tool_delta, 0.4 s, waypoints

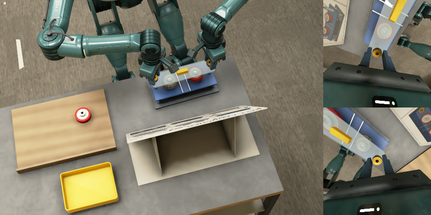R -86 1412 858, 0 100 0, -39 0 -92, 30. L 106 1412 915, 0 100 0, -44 0 90, 31. Base. Camera 1533, -4 88 46, 100 4 0

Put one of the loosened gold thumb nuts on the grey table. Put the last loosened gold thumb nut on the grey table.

R500500500500500496511 L500500501500500498510 B500500500
